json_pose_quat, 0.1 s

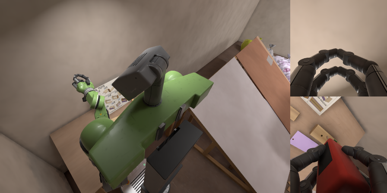R 518 -459 371, 32 -30 -90, 64 -64 43, 26, tips 21 -29 146, 18 13 144, -18 6 140, -18 -24 149. L 580 73 596, 100 -7 1, 6 89 46, 0, tips 19 2 145, 18 -6 147, -18 -5 145, -18 3 145. Base. Camera -171 251 1158, 47 -49 -74, -70 -71 3
{"right": {"position": [0.518, -0.459, 0.371], "rotation": [0.204, 0.900, 0.374, 0.090], "gripper": 0.026, "thumb": [0.021, -0.029, 0.146], "index": [0.018, 0.013, 0.144], "middle": [-0.018, 0.006, 0.140], "ring": [-0.018, -0.024, 0.149]}, "left": {"position": [0.580, 0.073, 0.596], "rotation": [0.696, 0.188, 0.678, 0.144], "gripper": 0.000, "thumb": [0.019, 0.002, 0.145], "index": [0.018, -0.006, 0.147], "middle": [-0.018, -0.005, 0.145], "ring": [-0.018, 0.003, 0.145]}, "base": [0.000, 0.000, 0.000]}

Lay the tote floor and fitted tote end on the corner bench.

{"right": {"position": [0.520, -0.459, 0.363], "rotation": [0.202, 0.900, 0.375, 0.089], "gripper": 0.011, "thumb": [0.018, 0.019, 0.119], "index": [0.021, -0.029, 0.113], "middle": [-0.015, -0.027, 0.118], "ring": [-0.016, 0.030, 0.114]}, "left": {"position": [0.583, 0.073, 0.587], "rotation": [0.694, 0.189, 0.679, 0.144], "thumb": [0.019, -0.032, 0.118], "index": [0.018, 0.042, 0.102], "middle": [-0.018, 0.040, 0.105], "ring": [-0.018, -0.041, 0.103]}}
